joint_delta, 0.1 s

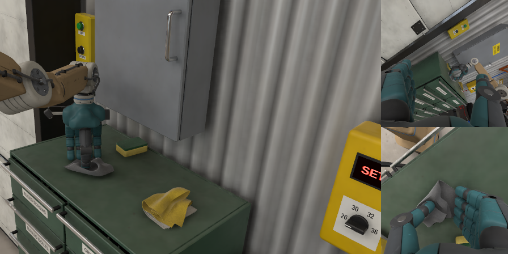R joints 47 27 37 21 -92 -24, 603 -432 33, -12 -3 -99, 96 26 -13, 51, tips 0 -39 180, 43 37 183, 14 37 183, -14 37 183, -43 37 183. L joints 32 17 34 114 -74 36, 646 133 100, 42 -91 -3, -44 -23 87, 156, tips 0 96 180, 43 -93 184, 14 -93 184, -14 -93 184, -43 -93 184. Torso joints 740. Camera -474 -667 634, 91 -8 -40, -4 -99 9

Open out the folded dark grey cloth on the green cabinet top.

R499500500500501500501t500500500i500501500m500501500r500501500l500501500 Lt500500500i500501500m500501500r500501500l500501500
